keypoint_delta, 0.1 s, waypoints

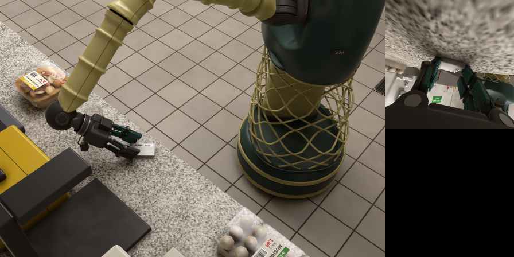R -174 991 801, 82 57 0, 1 0 100, 49. Camera 1821, 1 75 66, 100 -1 0

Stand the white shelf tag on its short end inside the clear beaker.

R498478501499502530498501471
